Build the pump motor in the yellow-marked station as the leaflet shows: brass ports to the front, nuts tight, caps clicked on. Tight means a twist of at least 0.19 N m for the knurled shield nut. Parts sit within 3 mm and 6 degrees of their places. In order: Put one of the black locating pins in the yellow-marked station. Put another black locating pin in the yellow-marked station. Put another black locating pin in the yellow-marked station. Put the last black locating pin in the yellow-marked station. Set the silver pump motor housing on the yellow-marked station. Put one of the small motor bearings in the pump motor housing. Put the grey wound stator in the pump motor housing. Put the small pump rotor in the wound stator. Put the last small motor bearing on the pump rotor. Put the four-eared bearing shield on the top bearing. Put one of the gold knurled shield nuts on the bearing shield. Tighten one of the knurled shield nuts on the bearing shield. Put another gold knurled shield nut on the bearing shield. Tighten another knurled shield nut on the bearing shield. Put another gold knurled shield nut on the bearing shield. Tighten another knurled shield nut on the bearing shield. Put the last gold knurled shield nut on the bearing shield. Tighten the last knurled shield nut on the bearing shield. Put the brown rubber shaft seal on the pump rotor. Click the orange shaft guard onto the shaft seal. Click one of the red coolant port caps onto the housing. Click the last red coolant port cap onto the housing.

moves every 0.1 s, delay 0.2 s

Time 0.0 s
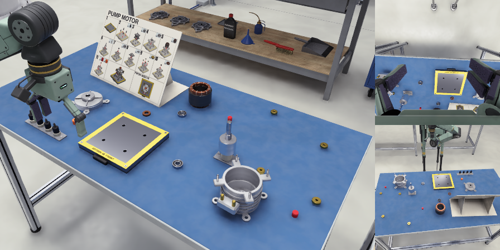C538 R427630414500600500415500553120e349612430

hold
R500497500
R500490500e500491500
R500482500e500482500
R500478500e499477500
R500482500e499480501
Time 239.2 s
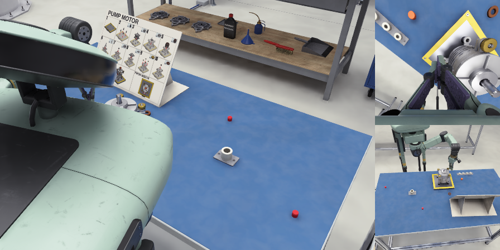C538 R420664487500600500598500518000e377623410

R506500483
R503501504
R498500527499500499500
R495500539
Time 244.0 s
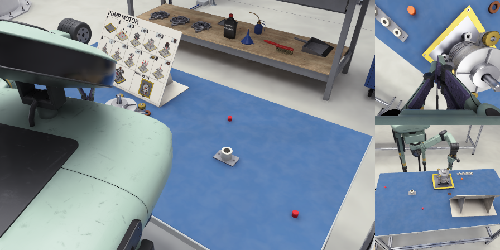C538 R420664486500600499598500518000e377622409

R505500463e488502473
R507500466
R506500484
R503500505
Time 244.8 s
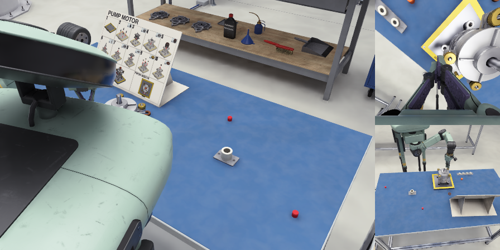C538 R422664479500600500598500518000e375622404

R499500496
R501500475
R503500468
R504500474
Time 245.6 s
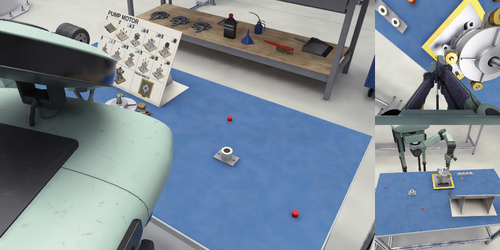C538 R421664476500600501598500518000e374622401

hold
R502500496
R504500493
R504500499
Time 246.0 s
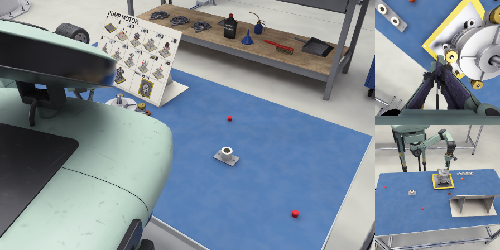C538 R421664476500600500598500518000e374622401

R501500510
R497500527
R495500538
R495500534
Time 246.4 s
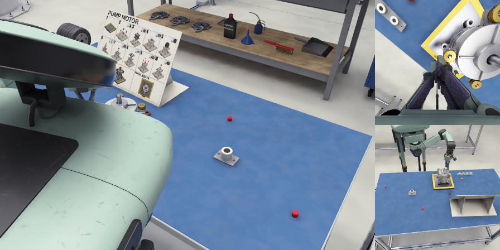C538 R422664477500600500598500518000e374622402

R495501520
R499501496
R502500476
R504499468
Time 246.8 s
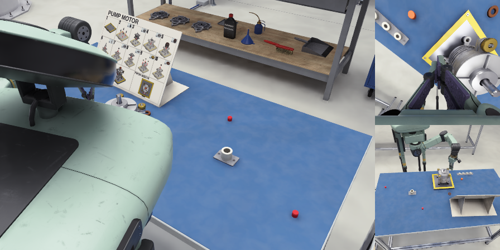C538 R420664488500600499598500518000e377622411

R504499473
R502500485
R501500494
hold
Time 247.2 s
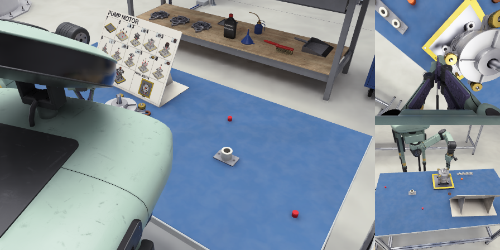C538 R421664477500600501598500518000e374622402

hold
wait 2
R502500501
R503500501
R504500501
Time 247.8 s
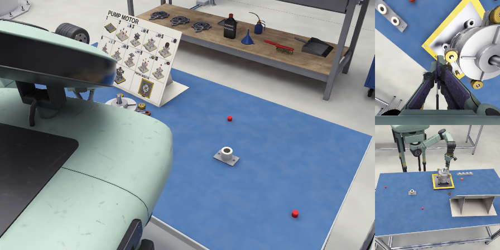C538 R421664476500600500598500518000e374622401

R503500502
R502500504
R502500506
R501501507
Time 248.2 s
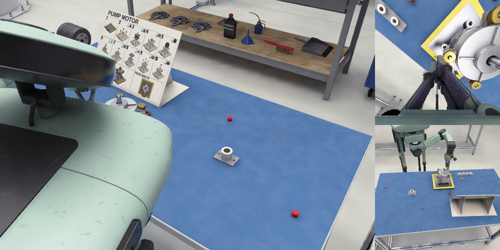C538 R422664476500600500598500518000e374621402

R502501508
R502500507
R502500507
R502500507
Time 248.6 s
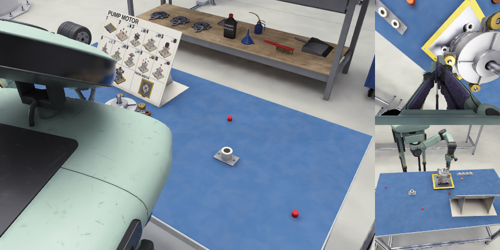C538 R422664479500600500598500518000e375621404

R502500507
R502500508
R501500507
R501500507
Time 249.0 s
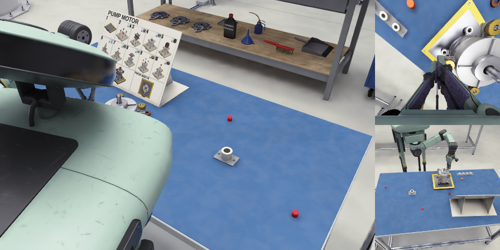C538 R421664481500600500598500518000e376621405

R501500507
R502500508
R502500508
R502500508
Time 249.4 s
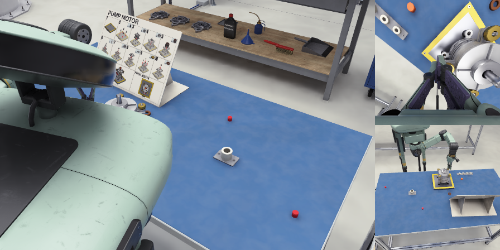C538 R421664483500600499598500518000e376621407

R502500508
R502500508
R502500507
hold
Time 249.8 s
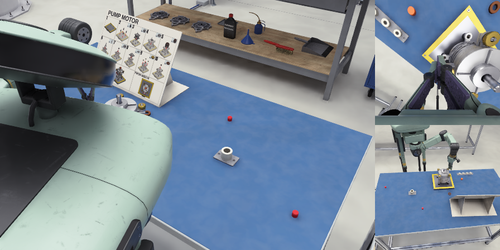C538 R420664485500600499598501518000e377621409

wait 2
R500500502
R497499501
R496492501
R498486499
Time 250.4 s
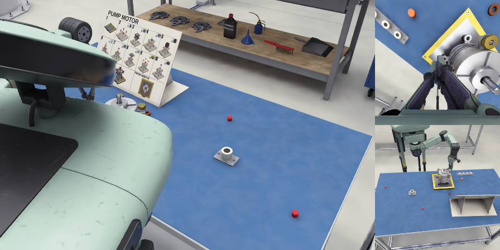C538 R420664487500600500598500518000e377622410

R500484499500503500500
R502487498500508500514
R503493498500519500509
R504498497500530500514
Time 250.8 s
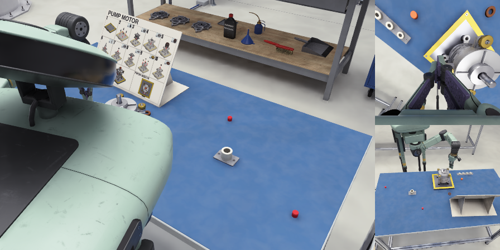C538 R419660487500600500599500516000e378620409

R505500496500538500500
R505500496500541500509
R505500497500543501500e499508505
R505500497500545501508e500501501
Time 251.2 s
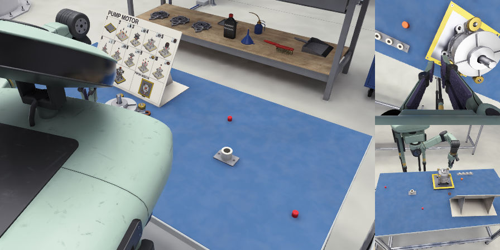C538 R421658485500600500598500479014e377623411

R505500497500544500500e499504501
R505500496500544500508e499504501
R505501497500542500500e499503501
R505500497500538500507e501494497
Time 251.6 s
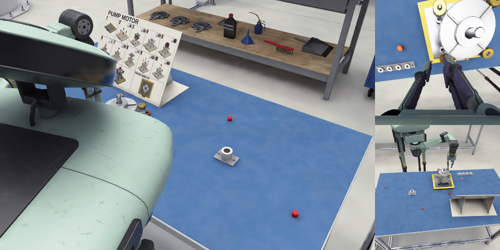C538 R423658484500600500567500426025e377625412

R504500497500530500500e501494497
R503501497500521500500e500498498
R502504498500511500500
R501508499
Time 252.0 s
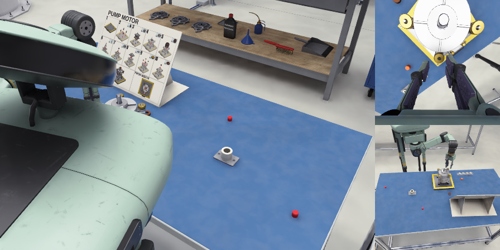C538 R425658483500600500519500402035e377624411

R500513500
R500516500
R500512500
hold
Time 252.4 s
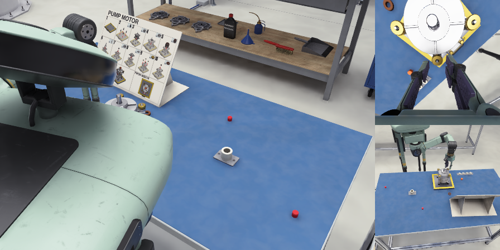C538 R425661482500600500510500400035e376626411

hold
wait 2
R500500501500500500477
hold
hold
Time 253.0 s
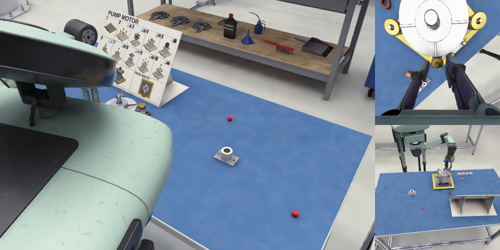C538 R425664482500600500510500400035e375628411

hold
hold
hold
hold
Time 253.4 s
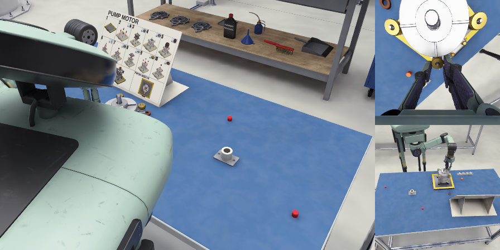C538 R426664482500600500510500400024e375628411

hold
R500500501500505500500
R500500501500513500500
R500500501500519500500e500500500
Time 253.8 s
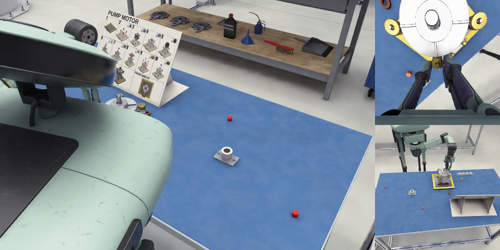C538 R426664482500600500510500400024e375628411

R500500501500521500500e502492497
R500500501500516500500
R500500501500509500500
hold
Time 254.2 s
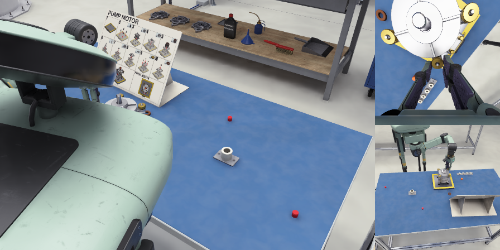C538 R425664483500600500488500401024e376627411

hold
R500500501500508500500
R501500501500514500500
R501500501500511500500
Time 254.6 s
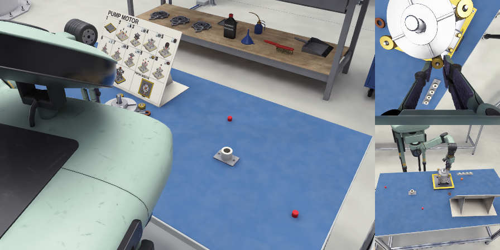C538 R425664483500600500480500402024e376627411

hold
R500500500501501500500
hold
hold
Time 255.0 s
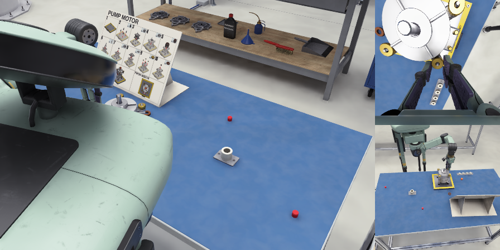C538 R426664483500600500467500406024e376628412

R500500500500500500514
R500500500500500500507
hold
hold
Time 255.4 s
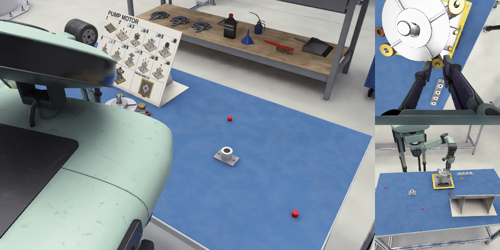C538 R426664483500600500467500406025e376628412

R500499500500498500500
R500500500500492500500
R500500500500484500500
R500500499500480500500
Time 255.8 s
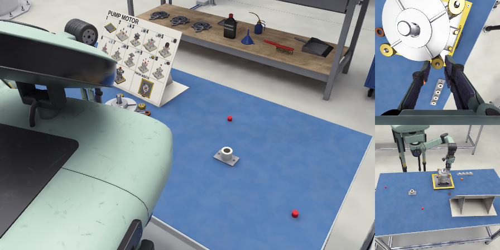C538 R426664483500600500467500405031e376628412

R500499499500480500500
R499500499500480500500
R499500499500481500500
R500500499500488500500
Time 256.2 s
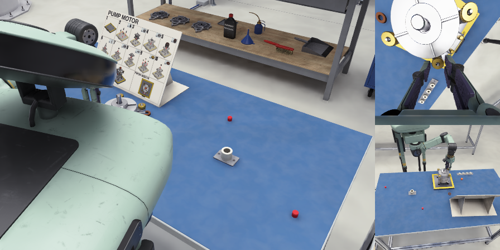C538 R426664483500600500492500400031e376626411

hold
hold
R500500500
R500500500500500499481
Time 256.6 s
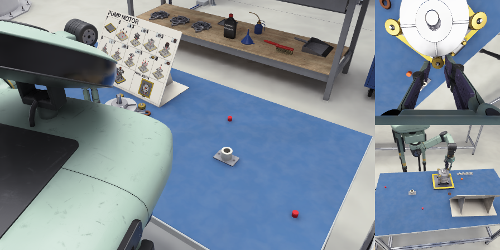C538 R426664482500600500510500400031e376624410

hold
R500500500500500500500
hold
hold
hold
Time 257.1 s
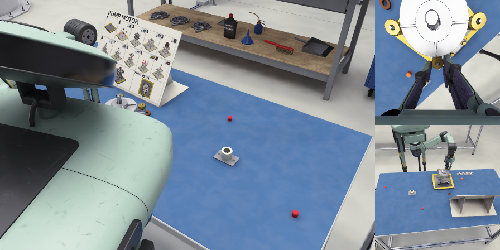C538 R426664482500600500510500400024e376624410

R500500501500504500500
R500500501500512500500
R500500501500519500500
R500500501500522500500
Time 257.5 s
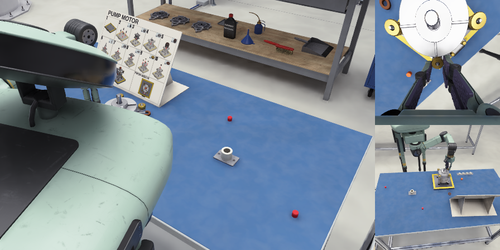C538 R426664482500600500508500400023e376624410

R500500501500517500500
R500500501501509500500
hold
R500500500500502500500
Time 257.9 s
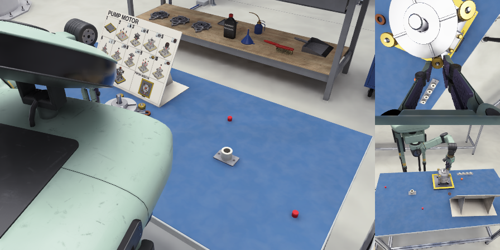C538 R425664483500600500483500401023e376627411

hold
hold
R500500500500501500515
R500500500500501500507
hold
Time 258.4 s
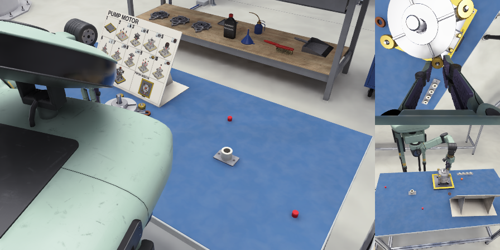C538 R425664483500600500481500402023e376627411

hold
hold
hold
R500491500
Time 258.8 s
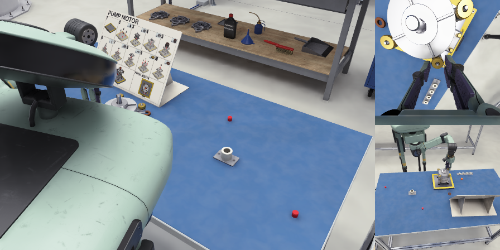C538 R425664483500600500480500402030e376627411

R500482501500500500504
R502473506e509483504
R503471513
R506478522500499500497
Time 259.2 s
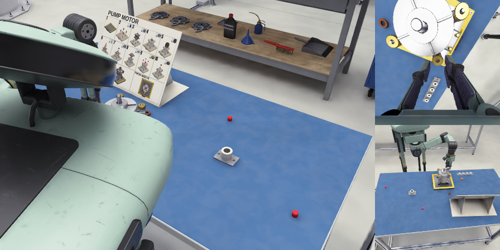C538 R425659483500600500480500402033e377626412

R508488529500498500500
R510494532500498500500
R512495533501498500505
R518499538501497500500
